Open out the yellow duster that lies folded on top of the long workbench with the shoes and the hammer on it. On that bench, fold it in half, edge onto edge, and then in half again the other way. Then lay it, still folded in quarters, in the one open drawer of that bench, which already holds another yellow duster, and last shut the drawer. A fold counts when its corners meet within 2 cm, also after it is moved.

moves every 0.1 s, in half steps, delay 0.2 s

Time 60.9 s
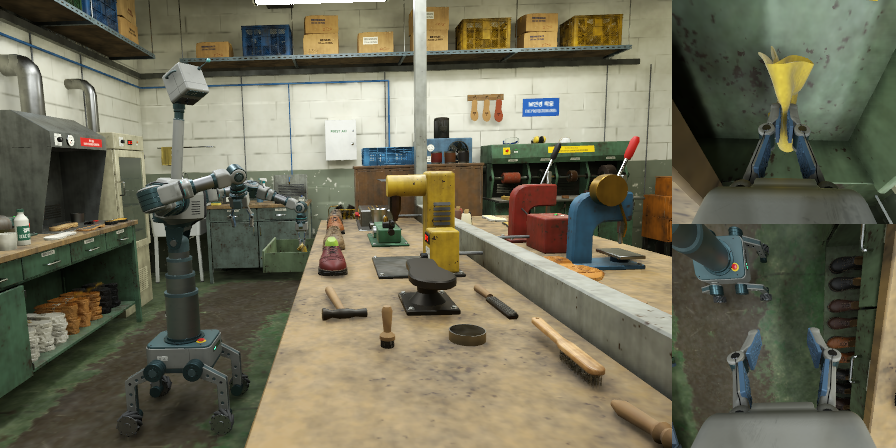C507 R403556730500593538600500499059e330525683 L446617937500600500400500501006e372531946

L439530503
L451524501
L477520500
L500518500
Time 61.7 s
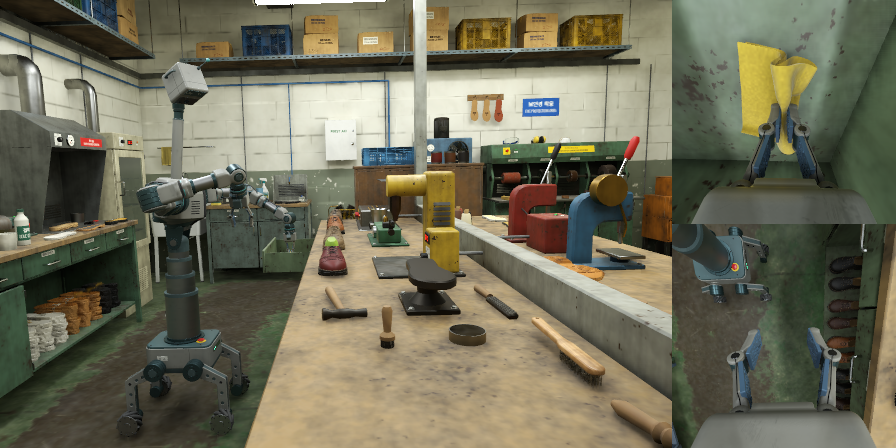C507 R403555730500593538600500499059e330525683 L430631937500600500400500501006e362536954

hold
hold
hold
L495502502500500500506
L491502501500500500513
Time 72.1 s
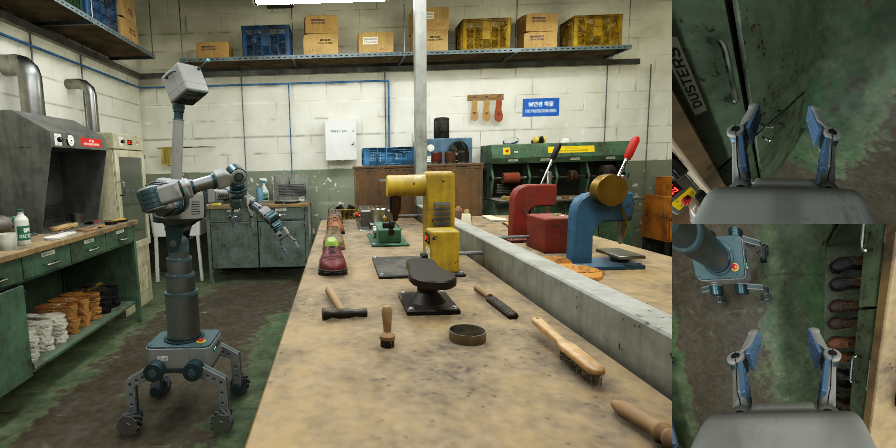C507 R403555730500593538600500499059e330525683 L433619919550587500413550501060e347539962

hold
hold
hold
hold
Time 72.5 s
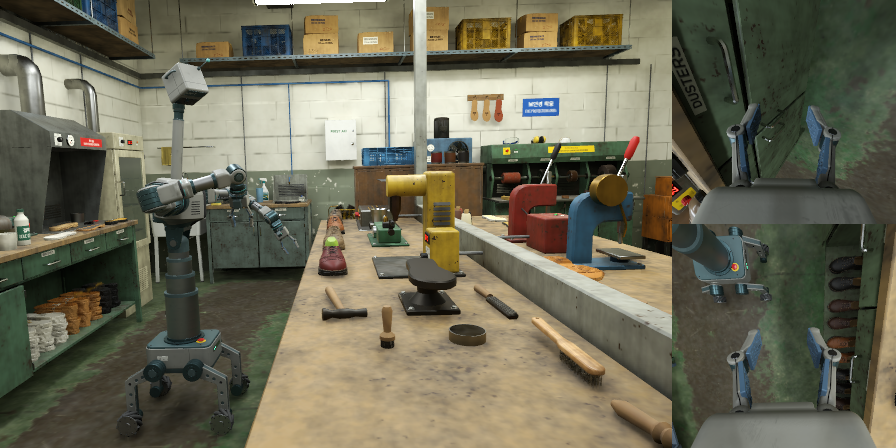C507 R403555730500593538600500499059e330525683 L433619919550587500413550501060e347539962

done
